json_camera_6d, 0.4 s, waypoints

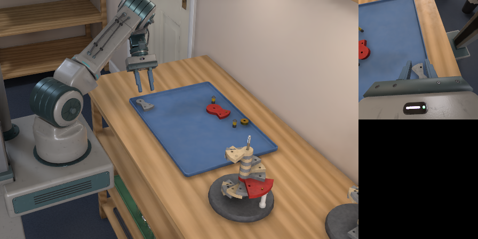R -124 -117 1829, 19 98 -6, -94 16 -30, 35. Base. Camera 1024, 3 -83 -56
{"arm": {"position": [-0.124, -0.117, 1.829], "rotation": [0.282, -0.116, -0.952, -0.941, 0.158, -0.298], "gripper": 0.035}, "base": [0.000, 0.000, 0.000]}

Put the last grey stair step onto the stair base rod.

{"arm": {"position": [-0.150, -0.100, 1.884], "rotation": [0.357, -0.140, -0.924, -0.899, 0.217, -0.380], "gripper": 0.035}, "base": [0.000, 0.000, 0.000]}
